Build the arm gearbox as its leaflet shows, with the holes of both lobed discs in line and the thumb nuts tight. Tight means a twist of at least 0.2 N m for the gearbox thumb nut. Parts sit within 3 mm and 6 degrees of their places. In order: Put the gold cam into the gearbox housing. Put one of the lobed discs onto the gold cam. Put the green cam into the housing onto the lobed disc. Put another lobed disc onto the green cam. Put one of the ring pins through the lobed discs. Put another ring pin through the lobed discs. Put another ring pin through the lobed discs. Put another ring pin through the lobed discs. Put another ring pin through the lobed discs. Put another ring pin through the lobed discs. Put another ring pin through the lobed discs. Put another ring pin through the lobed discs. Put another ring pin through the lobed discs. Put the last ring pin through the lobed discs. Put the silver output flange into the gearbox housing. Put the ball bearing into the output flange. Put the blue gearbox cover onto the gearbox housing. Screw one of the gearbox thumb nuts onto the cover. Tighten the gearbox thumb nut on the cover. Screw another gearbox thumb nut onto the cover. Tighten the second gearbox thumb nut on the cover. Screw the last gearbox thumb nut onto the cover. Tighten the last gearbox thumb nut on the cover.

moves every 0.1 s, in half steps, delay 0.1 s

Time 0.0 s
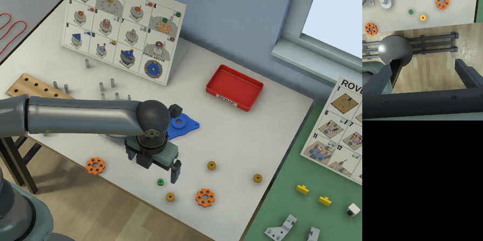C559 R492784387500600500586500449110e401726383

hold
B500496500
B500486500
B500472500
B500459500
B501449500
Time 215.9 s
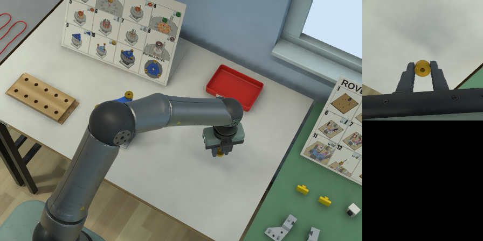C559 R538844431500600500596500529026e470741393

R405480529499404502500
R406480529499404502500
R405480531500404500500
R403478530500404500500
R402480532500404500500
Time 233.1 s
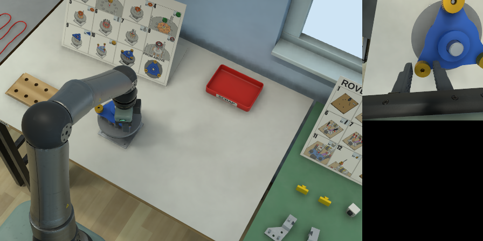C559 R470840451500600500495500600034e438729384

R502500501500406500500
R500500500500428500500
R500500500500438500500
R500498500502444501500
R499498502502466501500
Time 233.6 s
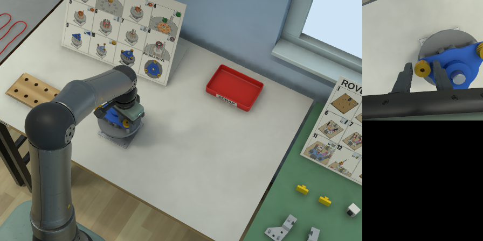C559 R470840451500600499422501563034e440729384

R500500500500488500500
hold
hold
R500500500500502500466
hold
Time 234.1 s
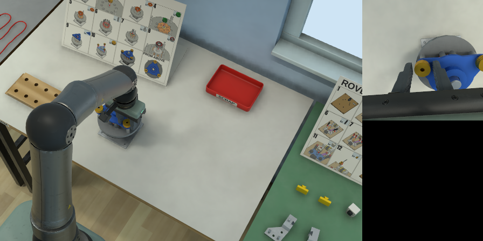C559 R470840451500600500413500550034e441729383

hold
hold
R500500500500504500500
R500500500500544500500
R500500500500590500500
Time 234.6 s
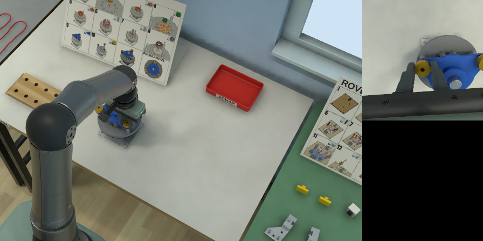C559 R470840451500600500414500552026e441729383

R500500500500610500500
R500500500500612500500
R500500500500614500500
R500500500500614500500
R499500502500614500500
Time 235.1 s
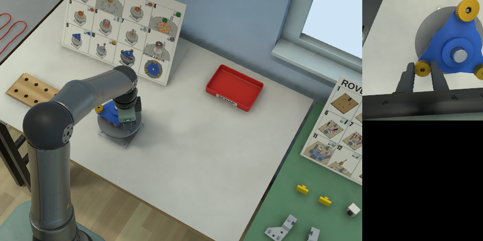C559 R470840451500600500495500600026e439729384

R499500502500614500500
R499500502500614500500
R499500502500614500500
R499500502500616500500
R499500502500614500500
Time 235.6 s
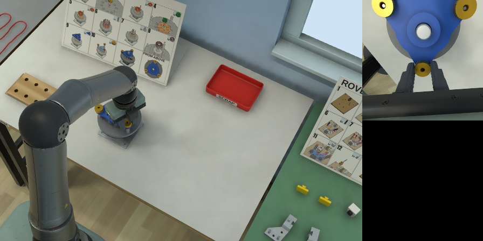C559 R470840451500600500586500550026e436729385

R499500502500614500500
R499500502500614500500
R499500502500614500500
R499500502500614500500
R499500502500614500500e480504512
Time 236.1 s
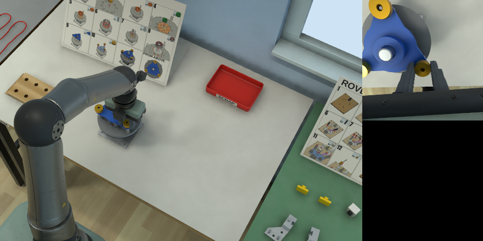C559 R470840451500600500584500446026e434729386

R500500500500614500500
R500502500500614500500
R500502500500614500500
R500502500500614500500
R500502500500614500500
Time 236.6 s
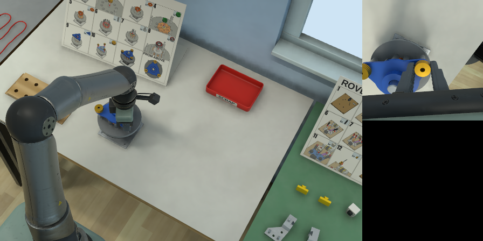C559 R470840451500600500491500400026e429730388

R500502500500616500500e474508516
R500502500500614500500
R500502500500614500500
R500502500500614500500
R500502500500614500500
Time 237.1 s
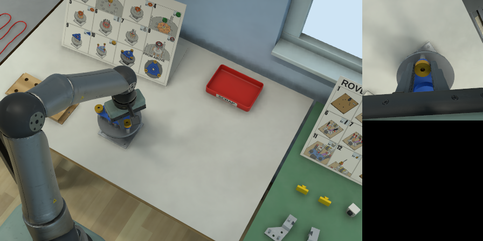C559 R470840451500600500407500462026e422732392

R500502500500614500500e457518525
R500502500500614500500e446526535
R501502498500608500500e419548555
R500502500500570500500e430546547
R500502500498526499500
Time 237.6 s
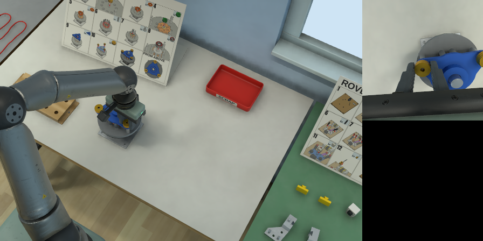C559 R470840451500600500423499564026e408739401

hold
hold
R500502500500500500510
R500502500500500500508
hold
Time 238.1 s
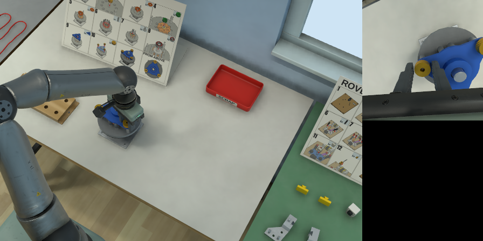C559 R470840451500600500431500572036e404742403

hold
R500498500500476500500e494504503
R500498500500432500500e505494494
R500500500500398500500
R501500498500386500500e556462462
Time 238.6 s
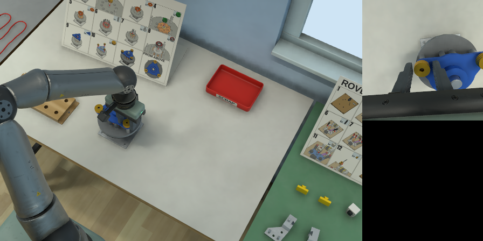C559 R470840451500600500410500545034e404742403

R500500500500386500500
R500500500500386500500
R500500500500386500500
R500498500500386500500
R499498502500388500500
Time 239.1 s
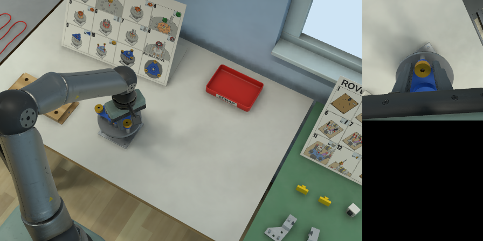C559 R470840451500600500420500441034e418734394

R500500500500388500500
R500500500500386500500
R500500500500386500500
R500500500500386500500
R501500498499386502500
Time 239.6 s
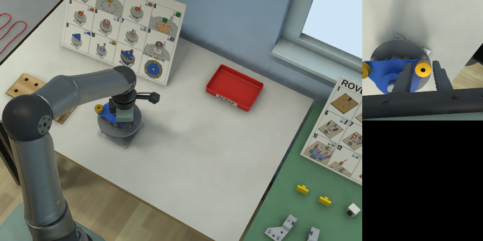C559 R470840451500600500515500401034e427731389

R500500500499386502500e514498496
R500500500500386500500
R500500500500386500500
R500500500500386500500
R499500502500386500500
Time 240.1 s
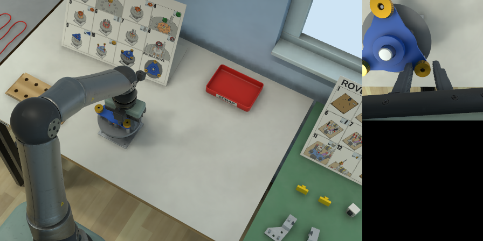C559 R470840451500600500595500468034e432730387

R500500500500386500500
R500500500500386500500
R500500500500386500500
R500500500500386500500
R500500500500386500500
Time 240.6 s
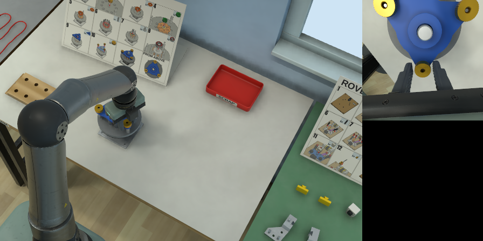C559 R470840451500600500572500570034e436729385

R500500500500386500500e504500497
R500500500500386500500
R500500500500386500500
R501500498500388500500
R500500500500398500500
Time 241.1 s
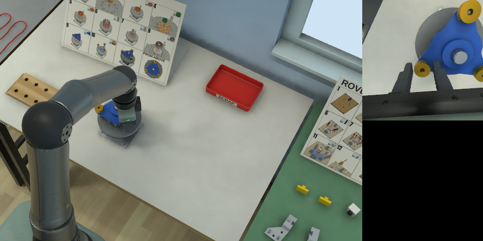C559 R470840451500600500471500596034e438729384

R500500500500418500500
R500500500500434500500
R500500500500440500500
R500498500500456500500
hold
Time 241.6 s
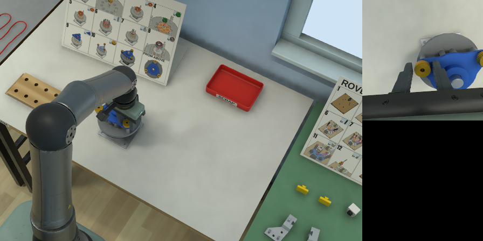C559 R470840451500600500416500554034e440729383

R500500500500496500500
hold
R500500500500500500466
hold
hold
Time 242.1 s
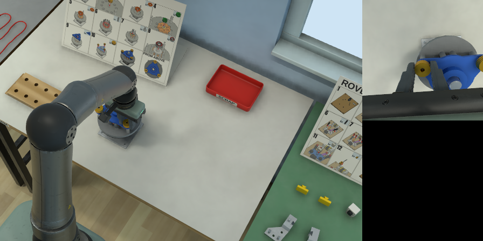C559 R470840451500600500413501550026e441729383

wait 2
R500500500500532500500
R500500500500578500500
R500500500500606500500
R500500500500612500500
R500502500500614500500
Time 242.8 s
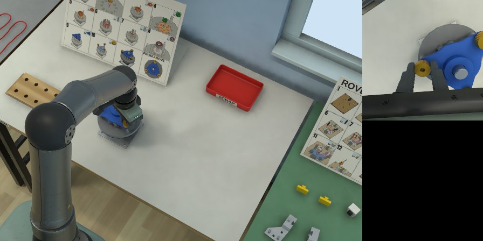C559 R470840451500600500448500585026e440729384

R500502500500614500500
R500502500500614500500
R500500500501614498500
R500500500501614498500
R500500500500616500500
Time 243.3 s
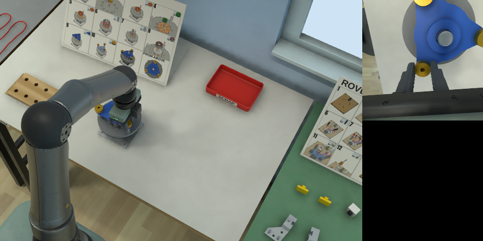C559 R470840451500600500551500586026e438729385

R499502502500614500500
R499502502500614500500
R499502502500614500500
R500502500501614498500
R500502500501614498500
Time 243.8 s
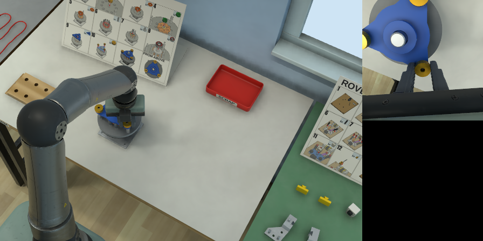C559 R470840451500600499600500493026e435730386

R500502500500614500500e482502509
R500500500500614500500
R500502500500614500500
R500502500500614500500
R500502500500614500500
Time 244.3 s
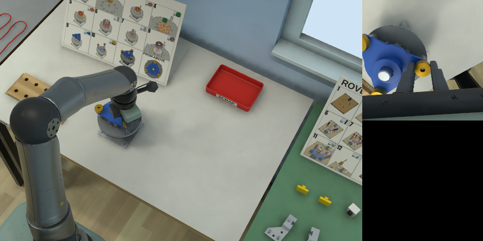C559 R470840451500600500540500408026e431730388

R500502500500614500500
R500502500500614500500e475506514
R500502500500614500500
R500502500500614500500
R500502500500614500500
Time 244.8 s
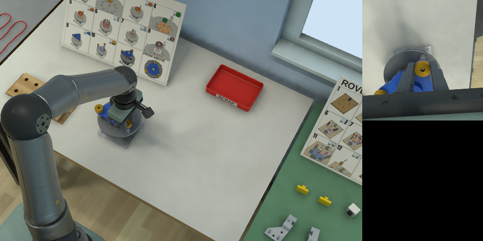C559 R470840451500600500437500422026e426731390

R500502500498614499500
R500502500498616499500
R500502500500614500500e457516525
R500502500500616500500
R500502500498616499500e425544549
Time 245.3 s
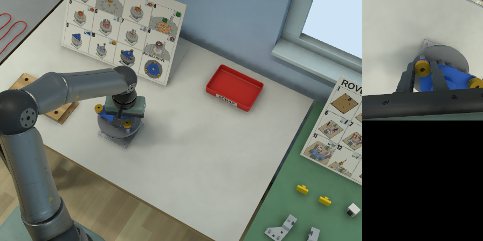C559 R470840451500600500402500519026e417734395

R500502500500586500500e421550551
R499502502501538498500
R500502500
hold
R498502499500502500517
